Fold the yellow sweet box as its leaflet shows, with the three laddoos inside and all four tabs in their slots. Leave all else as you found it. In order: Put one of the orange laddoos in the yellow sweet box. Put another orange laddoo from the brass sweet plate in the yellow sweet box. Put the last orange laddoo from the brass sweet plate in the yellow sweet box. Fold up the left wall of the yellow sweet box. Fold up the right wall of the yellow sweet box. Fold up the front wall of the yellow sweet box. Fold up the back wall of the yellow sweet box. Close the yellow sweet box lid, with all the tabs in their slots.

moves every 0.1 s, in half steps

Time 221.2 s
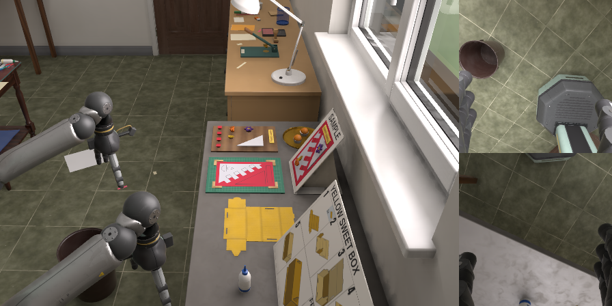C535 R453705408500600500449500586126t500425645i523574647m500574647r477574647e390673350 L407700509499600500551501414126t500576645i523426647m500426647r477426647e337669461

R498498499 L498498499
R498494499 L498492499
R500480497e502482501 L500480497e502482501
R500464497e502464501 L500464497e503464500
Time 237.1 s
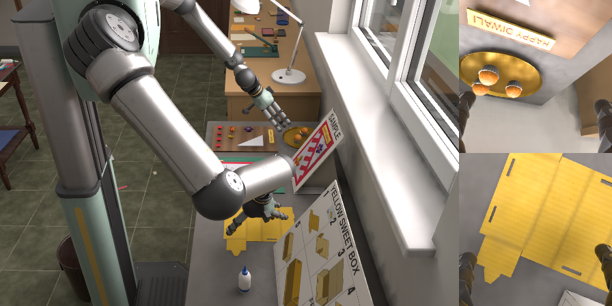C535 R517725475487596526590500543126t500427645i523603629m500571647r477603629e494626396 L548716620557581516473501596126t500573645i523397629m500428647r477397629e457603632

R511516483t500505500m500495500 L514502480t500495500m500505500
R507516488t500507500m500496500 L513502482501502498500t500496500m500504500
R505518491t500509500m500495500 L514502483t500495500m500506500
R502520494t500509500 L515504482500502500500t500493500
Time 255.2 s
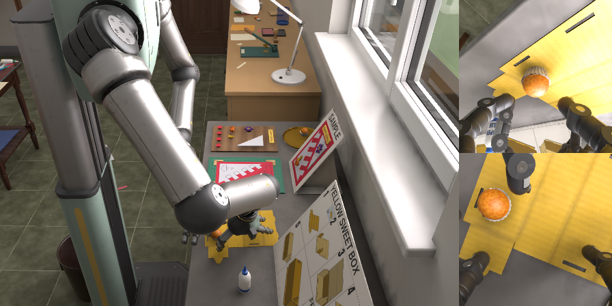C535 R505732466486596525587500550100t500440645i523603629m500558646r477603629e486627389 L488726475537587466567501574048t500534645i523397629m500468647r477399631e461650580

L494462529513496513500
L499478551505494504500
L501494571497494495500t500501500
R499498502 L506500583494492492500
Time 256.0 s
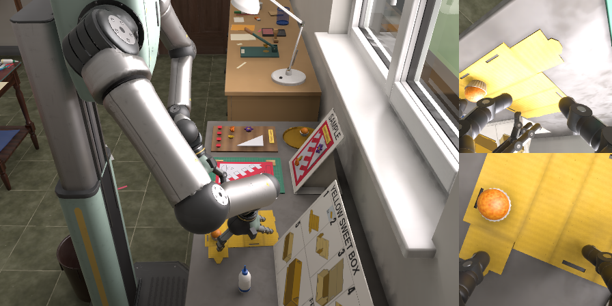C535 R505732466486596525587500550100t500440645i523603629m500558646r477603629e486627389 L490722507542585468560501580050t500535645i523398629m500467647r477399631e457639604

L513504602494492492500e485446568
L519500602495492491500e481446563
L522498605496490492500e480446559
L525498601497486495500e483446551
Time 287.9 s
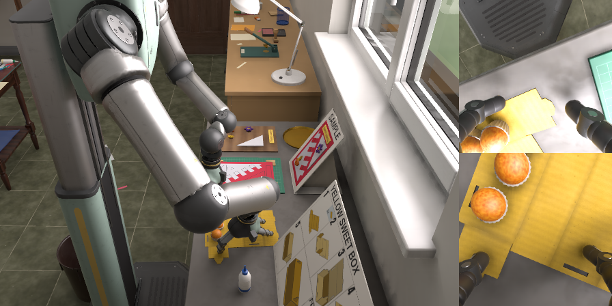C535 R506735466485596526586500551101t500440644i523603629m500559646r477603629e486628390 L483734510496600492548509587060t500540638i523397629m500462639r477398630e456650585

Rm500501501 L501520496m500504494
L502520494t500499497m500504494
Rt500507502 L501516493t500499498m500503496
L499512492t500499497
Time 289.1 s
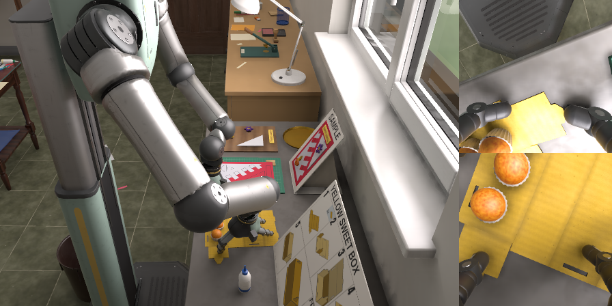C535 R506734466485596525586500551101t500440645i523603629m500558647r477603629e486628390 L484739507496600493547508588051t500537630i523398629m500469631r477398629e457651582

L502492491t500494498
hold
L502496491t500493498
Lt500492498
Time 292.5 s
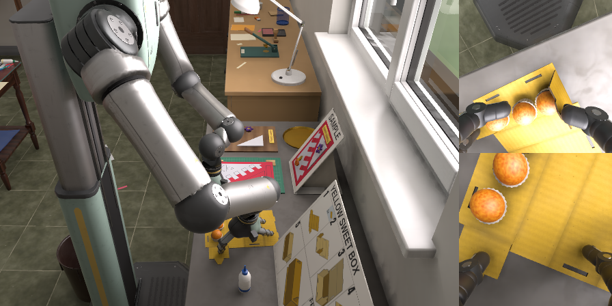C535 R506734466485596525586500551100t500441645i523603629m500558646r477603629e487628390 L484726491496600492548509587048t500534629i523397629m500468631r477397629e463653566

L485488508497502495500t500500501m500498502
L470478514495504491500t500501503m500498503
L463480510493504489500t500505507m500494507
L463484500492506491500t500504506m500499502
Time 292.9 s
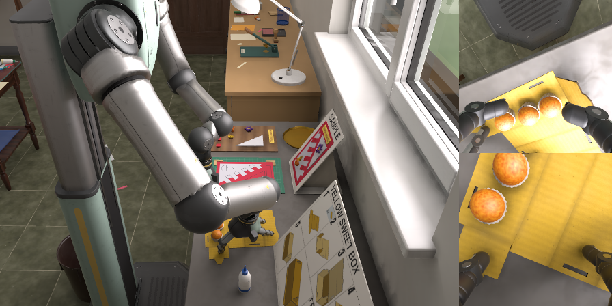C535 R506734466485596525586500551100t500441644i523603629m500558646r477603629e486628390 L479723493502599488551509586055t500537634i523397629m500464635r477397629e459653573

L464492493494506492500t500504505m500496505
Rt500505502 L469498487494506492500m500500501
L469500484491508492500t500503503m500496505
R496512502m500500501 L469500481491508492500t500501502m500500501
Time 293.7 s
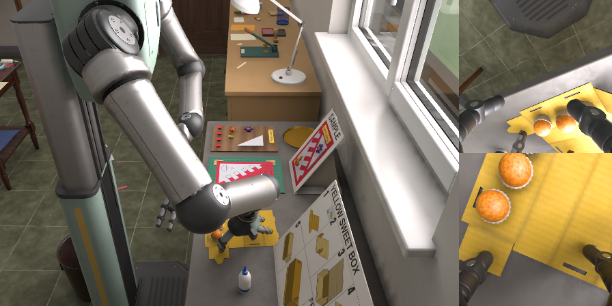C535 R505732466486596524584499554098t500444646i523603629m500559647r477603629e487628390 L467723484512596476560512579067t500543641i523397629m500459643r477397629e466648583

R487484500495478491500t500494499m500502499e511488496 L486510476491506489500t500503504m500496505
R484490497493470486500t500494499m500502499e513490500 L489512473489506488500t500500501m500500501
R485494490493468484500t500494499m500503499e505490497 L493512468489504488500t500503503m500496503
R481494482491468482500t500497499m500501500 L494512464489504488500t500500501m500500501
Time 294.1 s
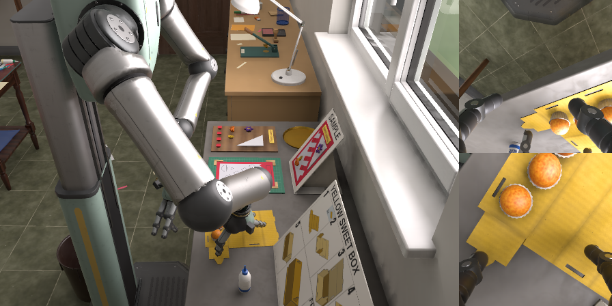C535 R502730464491598517571494571106t500438645i523603629m500561647r477603629e488626388 L465726477519593468564513576072t500546644i523397629m500456646r477397629e477644579

R478494476492470485500t500495500m500504500 L492512462490504487500t500504501m500496501
R473496473493470486500t500499500m500501500 L492512462490504487500t500501501m500500501
R476498467495472488500t500496500m500503500 L493514465489504488500t500504501m500496501
R476498464495474488500t500499500m500501500 L496516468489504488500t500507500m500494500
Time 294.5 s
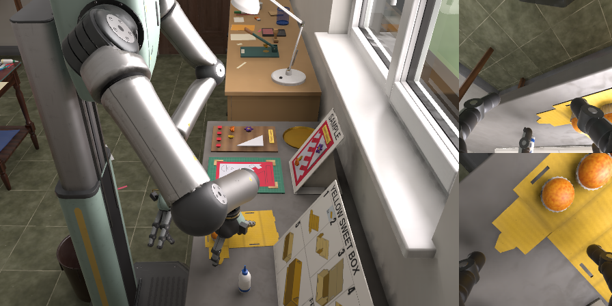C535 R497730457498599511553491585112t500434645i523603629m500564647r477603629e486623384 L464729469527588461568512573078t500548645i523397629m500453647r477397629e483643568

R477498462495476488500t500496500m500504500 L506518474491504489500t500510500m500490500
R476498464493478489500t500496500 L514518480492504491500t500511500m500489500
R482498477495486493500t500497500m500503500 L517514489494504492500t500513500m500488500
L515510494t500512500m500488500e498504499
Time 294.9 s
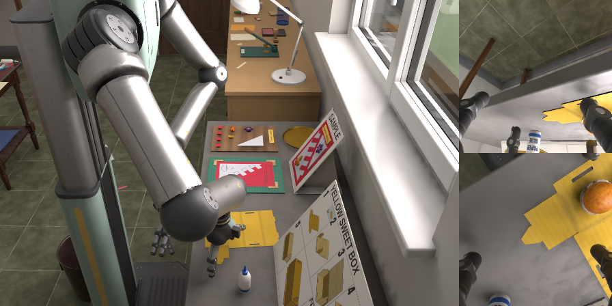C535 R493729451504600508541491591120t500431645i523603629m500568647r477603629e482620378 L467732465531584456571511570103t500561645i523397629m500440647r477397629e486642561

L514508499498500499500t500512500m500488500e489508509
L510506501t500512500m500489500e488508511
L506508502t500510500m500492500e491504505
L502512501e493504502
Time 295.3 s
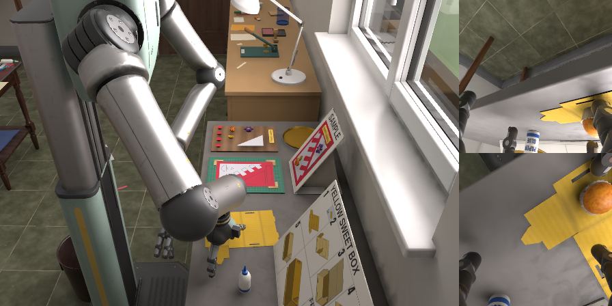C535 R493729451504600508541491591121t500430645i523603629m500568647r477603629e482621378 L469733464531584456570511570126t500572646i523397629m500427647r477397629e484644562

L500516503t500505499
L503520505t500504499
L505520509t500503499
L507518511t500502499
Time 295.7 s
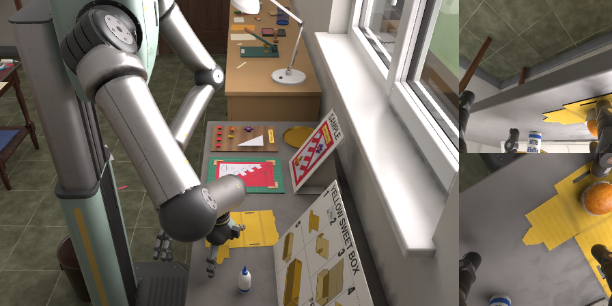C535 R493730451503600508541491591121t500430645i523603629m500568647r477603629e482621378 L468734464533584457571508570126t500576645i523397629m500426647r477397629e483644560

hold
Lt500500499
hold
Lt500499500
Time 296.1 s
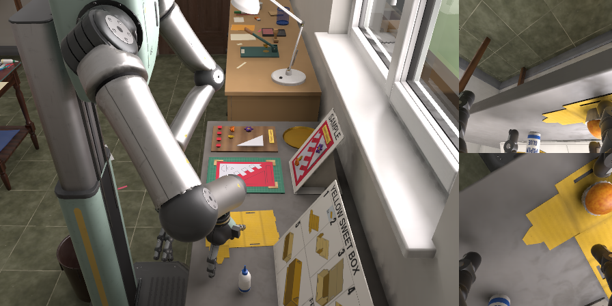C535 R493730451503600508541491591123t500429645i523603629m500569646r477603629e482621378 L469734464534584458571507570126t500577644i523397629m500426647r477397629e483644560

hold
Rt500498500m500502500
Rt500496500m500504500 Lt500498501
Rt500495500m500505500
Rt500496500
Lt500497502
hold
Lt500497502
hold
R502500504t500504500m500496500 Lt500497502
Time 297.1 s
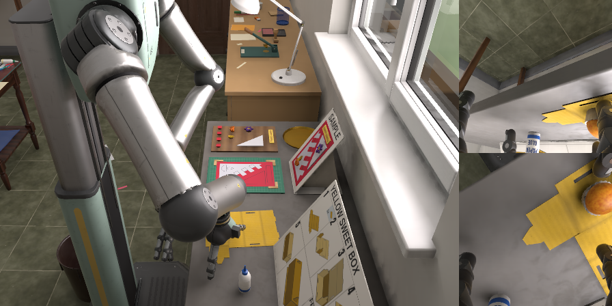C535 R493730451503600508541491591126t500425645i523603629m500574646r477603629e482621378 L469734464534584458571507570126t500577645i523397629m500426647r477397629e483644560

R505500507t500504501m500494502
R509500508t500513504i500498502m500479505r500498502 Lt500496501
R506500508t500501500i500500499m500499500r500500499
R506502508t500503499m500499498
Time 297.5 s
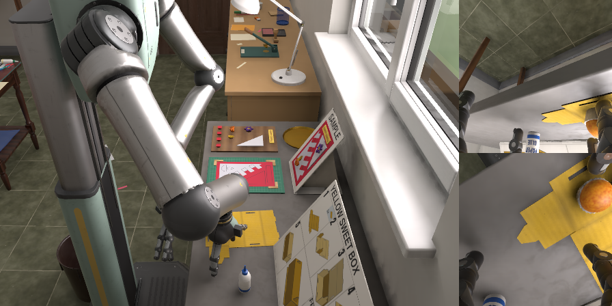C535 R495730452503600508541491591113t500432647i523601631m500563649r477601631e483621380 L469734464534584458571507570126t500576645i523397629m500426647r477397629e483644560

R505502507t500503498i500501499m500501497r500501499 Lt500497501
R506502505t500508498m500494498
Rt500510499m500491499
R503500503t500510500m500490500
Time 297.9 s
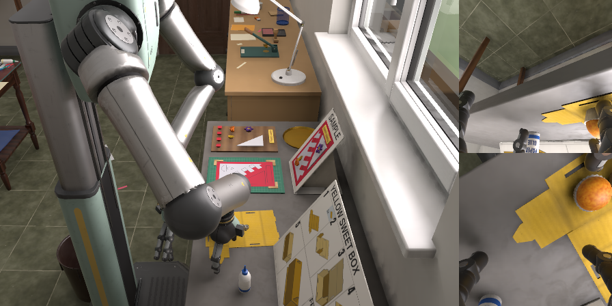C535 R496731453503600508541491591100t500440645i523600631m500557647r477600631e484622381 L469734464534584458571507570126t500576644i523397629m500426647r477397629e483644560

R502502501t500508500m500490500
R502504501t500506500m500489500
R500508500t500506500m500489497 Lt500496502
R498510499t500507500m500488492
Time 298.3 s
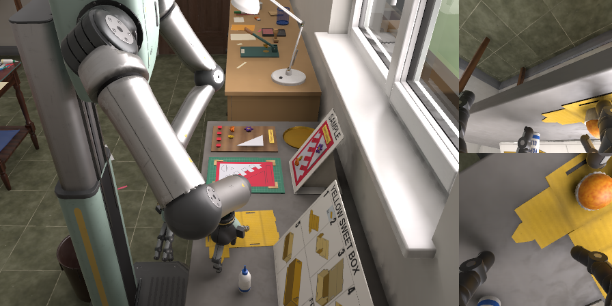C535 R497732453503600508541491591083t500446645i523601631m500546646r477601631e484622381 L469734464534584458571507570126t500576644i523397629m500426647r477397629e483644560

R497512497t500508500m500493494
R496514499t500509498m500495494
R494518500t500509494m500496493
R495520503t500509491m500496493e504506508
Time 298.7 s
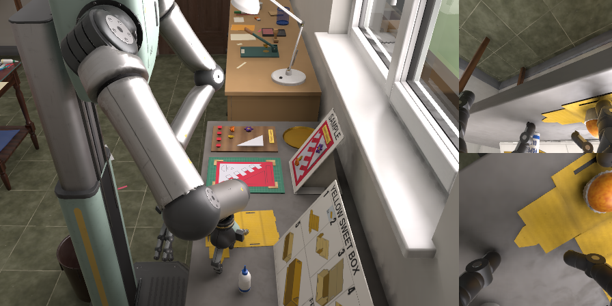C535 R496735452503600507541492591064t500454642i523601631m500535636r477601631e483623381 L469734464534584458571507570126t500576645i523397629m500426647r477397629e483644560

R496526507t500511489m500496493
R497526513t500508494
R497524519t500509496
R499518520t500507498
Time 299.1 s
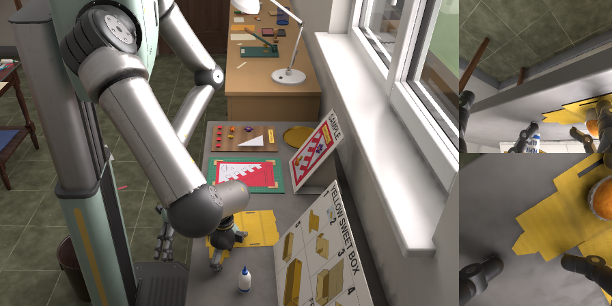C535 R496738453503600505540494591055t500460632i523601631m500532631r477601631e485625384 L469734464534584458571507570126t500576645i523397629m500426647r477397629e483644560

R499516520t500506498
R500512518t500506498
R499508517t500505504i500501499m500494498r500501499
R498504514t500507504i500498502m500488496r500498502
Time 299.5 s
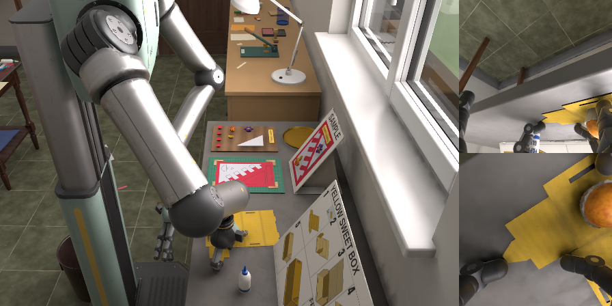C535 R496739455503600506540493591048t500464629i523600631m500530630r477600631e485626386 L469734464534584458571507570126t500576645i523397629m500426647r477397629e483644560

Rt500501504i500503497m500501500r500503497
R498504512t500503500i500503497r500503497
R498500512t500503499m500507502
R497498510i500503497r500503497
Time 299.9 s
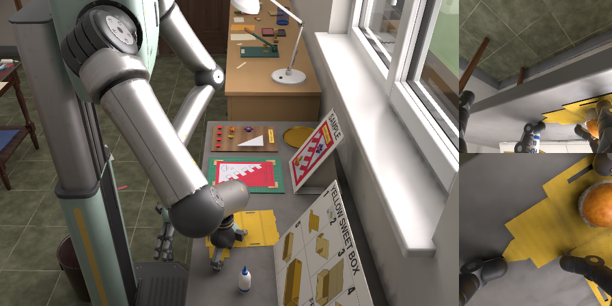C535 R496738456503600506540493591050t500463630i523600632m500531630r477600632e485626386 L469734464534584458571507571126t500577645i523397629m500426647r477397629e483644560

Rt500505499
Ri500504496r500504496
Rt500506498
Ri500503498r500503498
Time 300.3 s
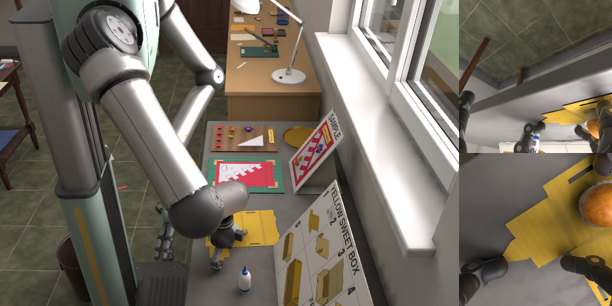C535 R496738456503600507540492591050t500464630i523600631m500532630r477600631e484626385 L469734464534584458570507571126t500577645i523397629m500426647r477397629e483644560

Rt500506498
Rt500506498
Lt500495502
hold
R497496510t500506499
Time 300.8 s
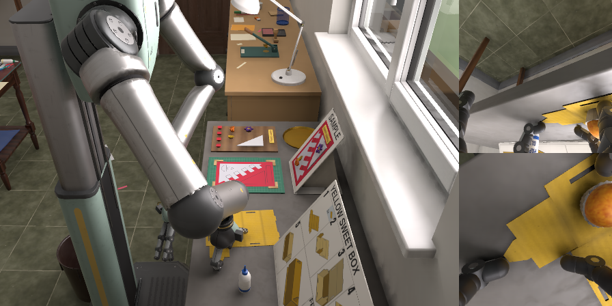C535 R496738456503600507540492591049t500465629i523602629m500532630r477602629e484626385 L469734464534584458570507571126t500578644i523397629m500426647r477397629e483644560

R498490512t500506499 Lt500494502
R498486512
R498484512t500506499 Lt500493503
R498482512t500506500
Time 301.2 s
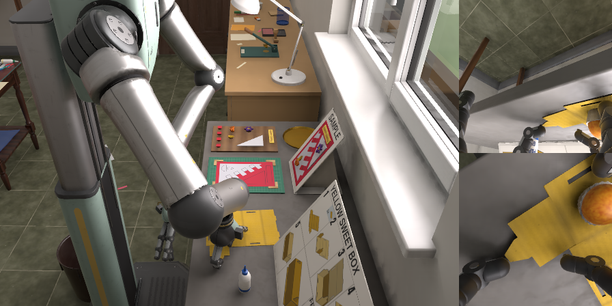C535 R496737456503600507540492591049t500466629i523602629m500532630r477602629e484625385 L469735464534584458570507571126t500578644i523397629m500426647r477397629e483644560

R497480513 Lt500492504
R497478516t500506500 Lt500491504
R497476519t500506500 Lt500490504
R496474523
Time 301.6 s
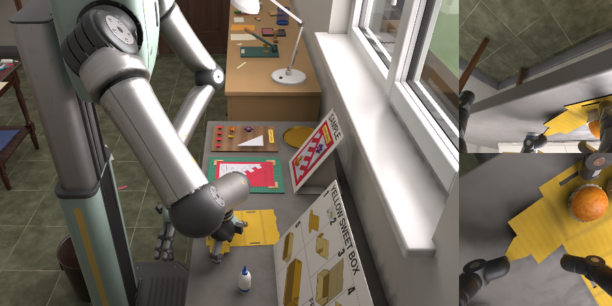C535 R496732457504600507540492591049t500465631i523602629m500532630r477602629e485625384 L469735464534584458570507571126t500579644i523397629m500426647r477397629e483644560

R495472527
R497474529 Lt500489504
R497476534 L502512504492502506500
R497478541t500504500e519504524
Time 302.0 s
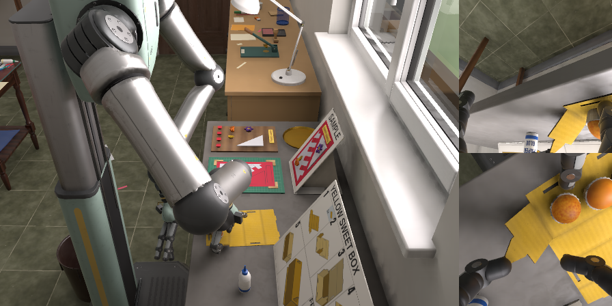C535 R495726462503600507540492591047t500467630i523602629m500532630r477602629e487625387 L469735465534584458570507571126t500578644i523397629m500426647r477397629e483644560

R496482546
R496490546t500503501 Lt500489505
R496496539t500501501
R496496536t500499501 Lt500489505
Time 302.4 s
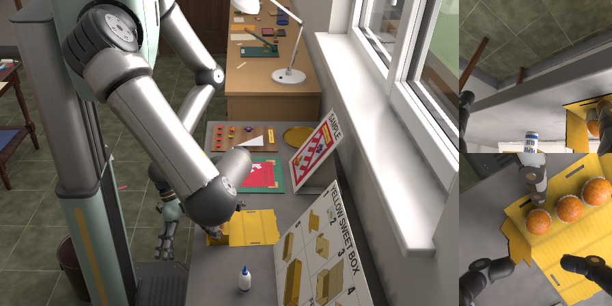C535 R494724471503600508541492591044t500470631i523602629m500532630r477602629e491627393 L469734465534584458570507571126t500577645i523397629m500426647r477397629e483644560

R497498531t500498501 Lt500489504
R498500524t500497500
Rt500497500
Rt500497500
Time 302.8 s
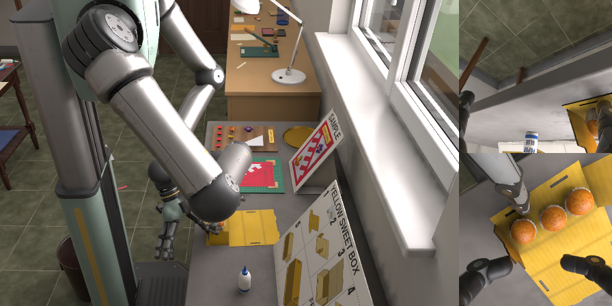C535 R494723476503600508541492591047t500468631i523602629m500532630r477602629e492629398 L469734465534584458570507571126t500577645i523397629m500426647r477397629e483644560

Rt500498499 L500514500
Rt500499498
hold
hold
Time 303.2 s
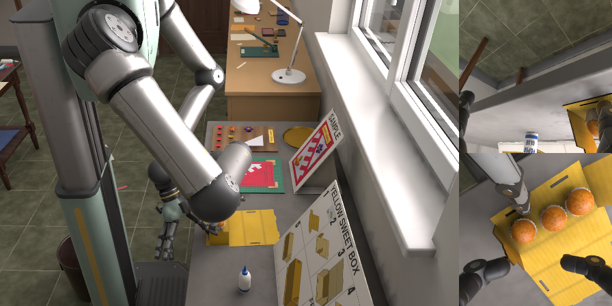C535 R494723476503600508541492591048t500466630i523602629m500532630r477602629e492629398 L469735465534584458570506571126t500577645i523397629m500426647r477397629e483644560

R502486491500492500500
R506472484500482500500
R510472485500474500500
R516482490500468500500
